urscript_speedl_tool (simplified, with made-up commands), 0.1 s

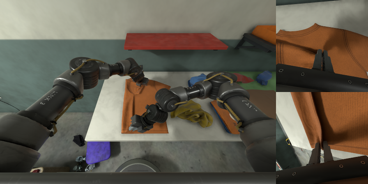R -34 565 215, -56 83 -1, 83 56 1, 10. L 40 558 581, 23 84 50, 91 0 -42, 4. Base. Head 0 49. Camera 1392, 0 75 66, 100 0 0

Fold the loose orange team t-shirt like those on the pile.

right: speedl(in_tool([0.000, 0.005, -0.004, 0.00, 0.00, 0.00]), a=5)
right: rq_move(216)
left: speedl(in_tool([0.003, 0.009, 0.005, 0.00, 0.00, 0.00]), a=5)
left: rq_move(221)
set_base([0.000, 0.000, 0.00])
set_head([0.00, 0.00])
